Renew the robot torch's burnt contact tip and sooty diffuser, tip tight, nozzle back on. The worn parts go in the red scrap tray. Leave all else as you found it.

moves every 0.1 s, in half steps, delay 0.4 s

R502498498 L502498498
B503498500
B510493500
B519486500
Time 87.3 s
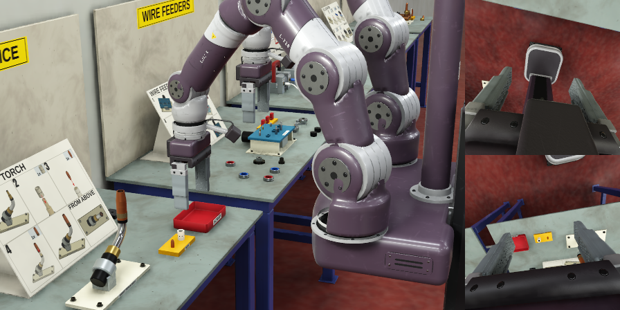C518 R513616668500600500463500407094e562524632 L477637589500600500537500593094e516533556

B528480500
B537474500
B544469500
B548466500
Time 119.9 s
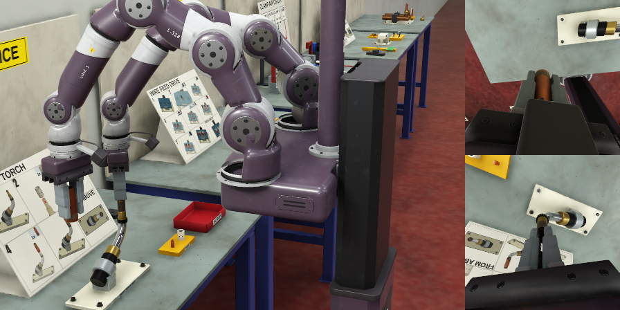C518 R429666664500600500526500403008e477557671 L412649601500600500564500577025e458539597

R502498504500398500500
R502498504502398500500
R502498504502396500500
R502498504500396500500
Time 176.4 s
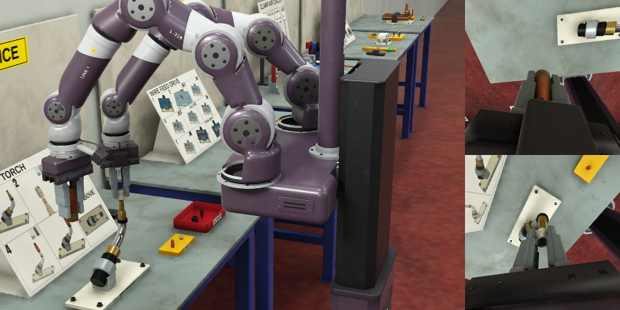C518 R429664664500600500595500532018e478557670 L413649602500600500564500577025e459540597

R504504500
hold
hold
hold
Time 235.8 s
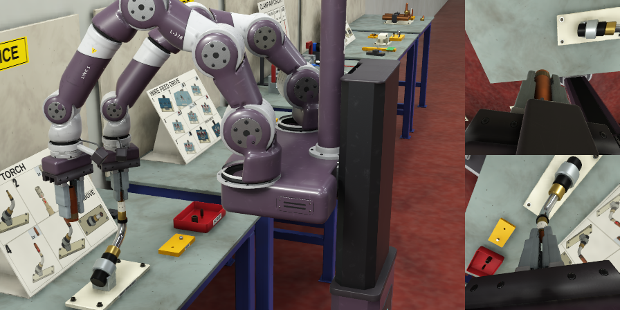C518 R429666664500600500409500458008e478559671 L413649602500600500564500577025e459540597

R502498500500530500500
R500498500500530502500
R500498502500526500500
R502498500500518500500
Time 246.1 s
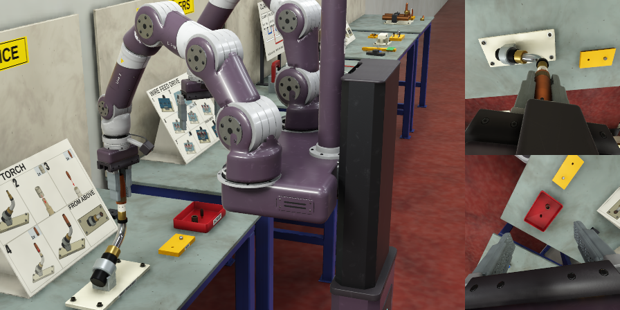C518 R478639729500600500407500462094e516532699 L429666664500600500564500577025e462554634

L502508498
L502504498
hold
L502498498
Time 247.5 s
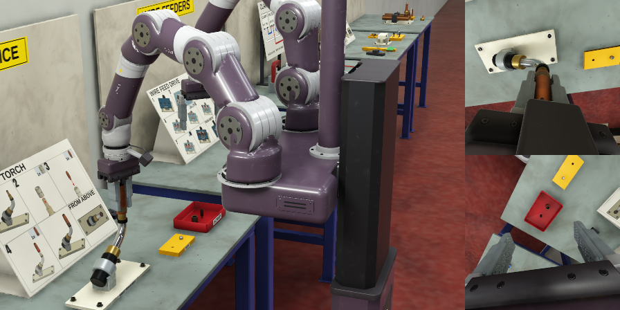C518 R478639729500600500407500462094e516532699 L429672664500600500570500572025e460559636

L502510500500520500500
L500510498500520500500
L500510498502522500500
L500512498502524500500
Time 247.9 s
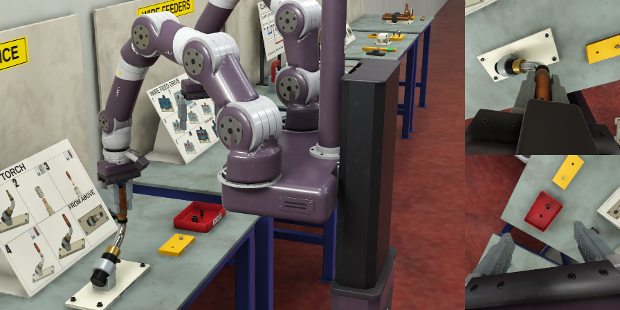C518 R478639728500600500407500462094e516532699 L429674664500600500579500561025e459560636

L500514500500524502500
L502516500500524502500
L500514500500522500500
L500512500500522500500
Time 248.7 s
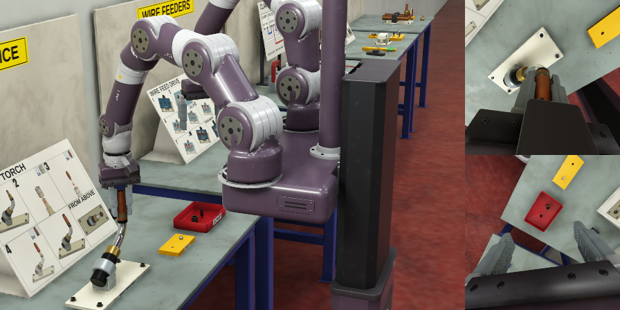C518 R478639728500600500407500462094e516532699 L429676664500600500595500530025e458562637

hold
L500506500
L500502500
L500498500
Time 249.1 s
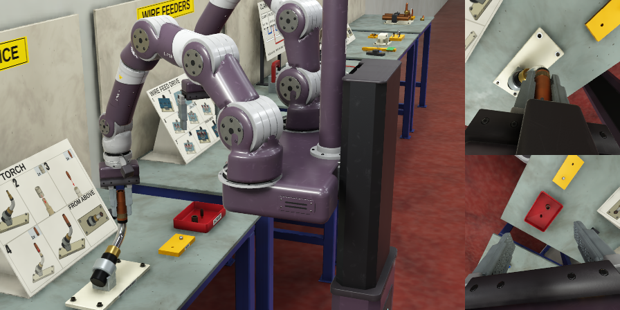C518 R478639728500600500407500462094e516532699 L429676664500600500598500519025e458562637

L500496498
L500494498
L500492498
hold
hold
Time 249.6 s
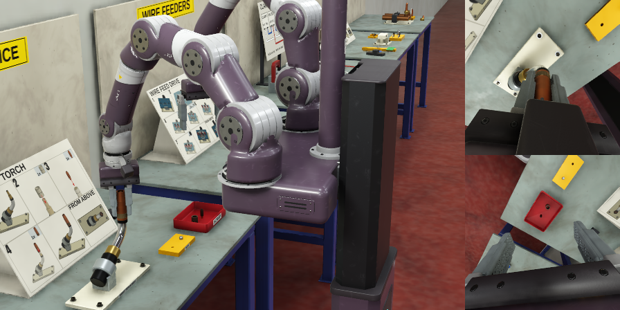C518 R478639729500600500407500462094e516532699 L429676664500600500598500519025e458562637

L500492498500500500540
L500492498500500500540
L502494498500500500540
L504500498500500500533
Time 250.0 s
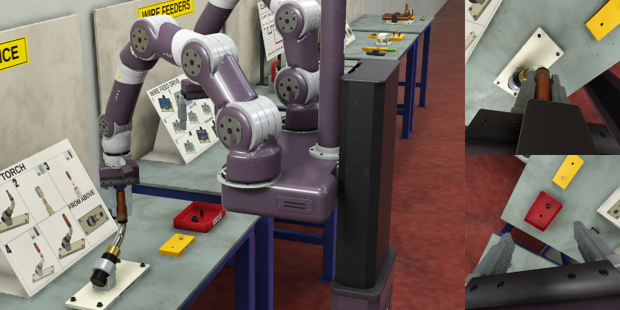C518 R478639729500600500407500462094e516532699 L429676664500600500598500519025e458562637

hold
hold
hold
hold
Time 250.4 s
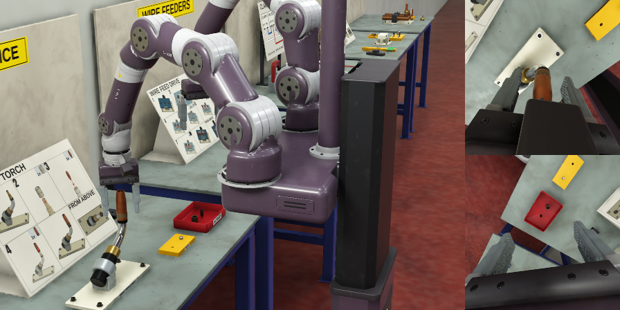C518 R478639729500600500407500462094e516531699 L429675664500600500598500519065e459561636

hold
hold
hold
hold
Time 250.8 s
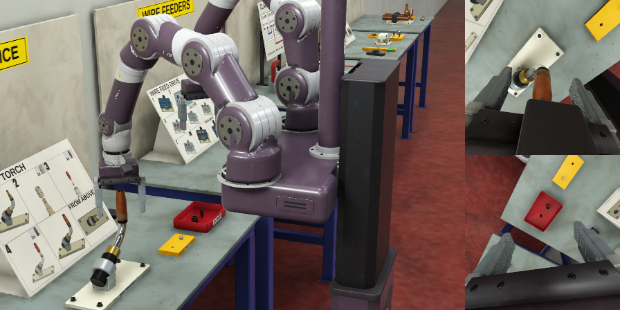C518 R478639729500600500407500462094e516532699 L429675664500600500598500519094e459561636

L502490498500498500500
L502480498500496500500
L502468498500494500500
L502458498500492500500
L504448498500488500500
L502436496500486500500
L499424494500484500500
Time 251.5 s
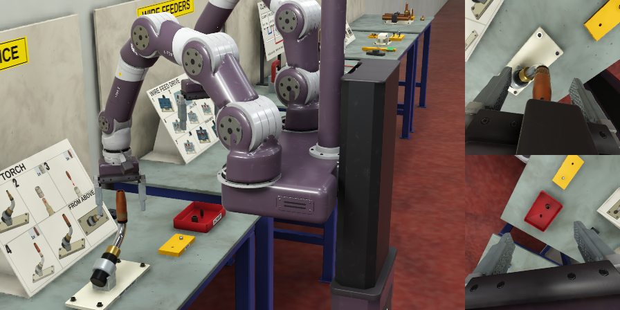C518 R478639729500600500407500462094e516532699 L429674664500600500598500520094e459560636

L499418490500480500500
L501430468500480500500
L502446443500480498500
L504464427500480498500
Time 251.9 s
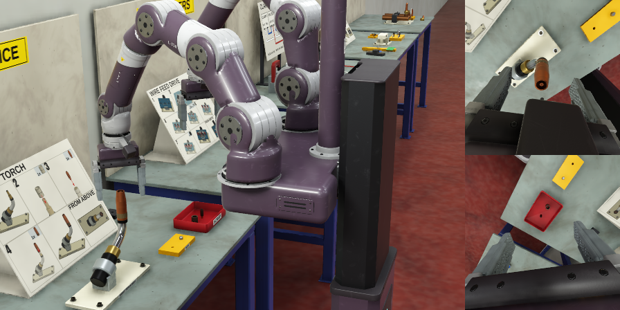C518 R478639729500600500407500462094e516532699 L429662664500600500596500528094e463552633

L505476417498480500500
L507482413498480500500
L509482411498480498500
L507484411498480498500
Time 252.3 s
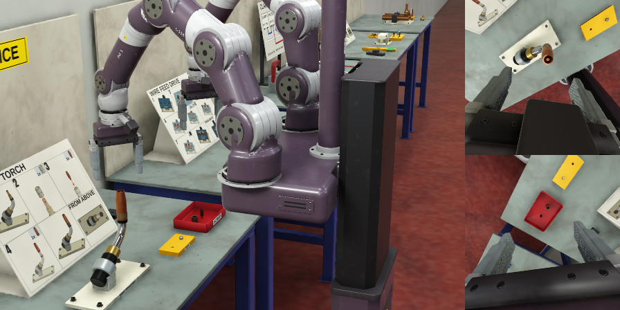C518 R478639729500600500407500462094e516532699 L429647658500600501591500542094e468542625

L507486415498482500500
L508488423498484500500
L509488433498484500500
L508490443498486500500
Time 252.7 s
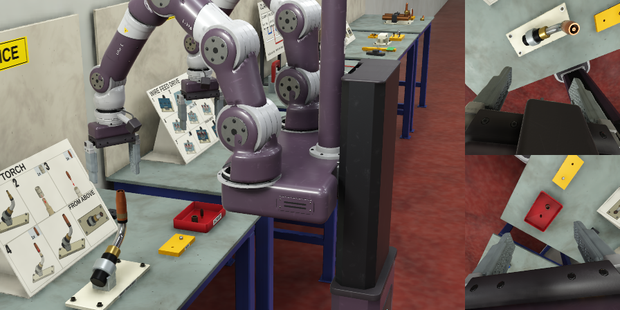C518 R478639728500600500407500462094e516532699 L430643640500600501583500556094e471535614

L507492451498490500500
L504494463498494500500
L503494475500494500500
L503496488
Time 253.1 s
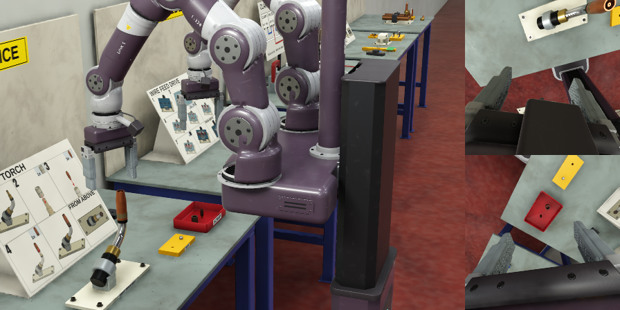C518 R478639728500600500407500462094e516532699 L431640623500600501575500566094e475531605

hold
hold
hold
hold
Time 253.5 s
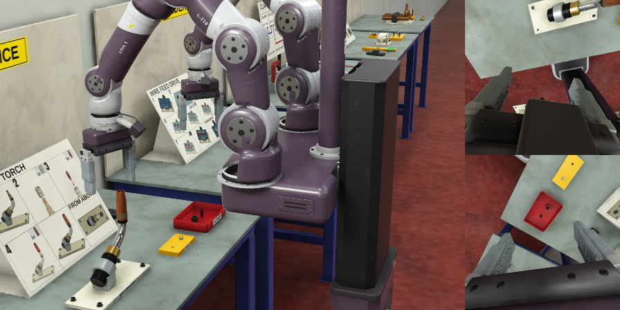C518 R478639728500600500407500462094e516532699 L432639615500600501571500571094e477530601

hold
hold
hold
hold
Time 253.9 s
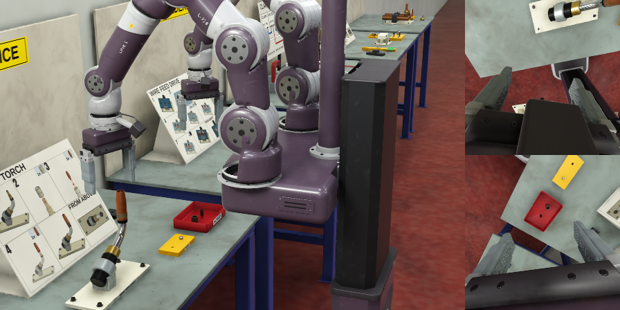C518 R478639728500600500407500462094e516532699 L432639615500600501571500571094e477530601

hold
hold
hold
hold
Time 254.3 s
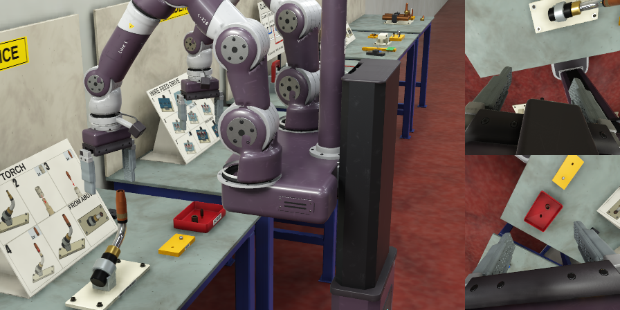C518 R478639728500600500407500462094e516532699 L432639615500600501571500571094e477530601

hold
hold
hold
hold
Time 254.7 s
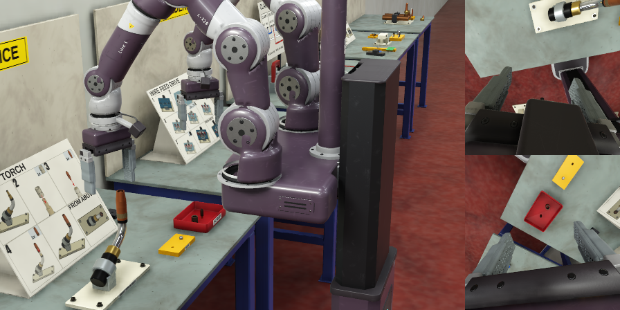C518 R478639728500600500407500462094e516532699 L432639615500600501571500571094e477530601

done
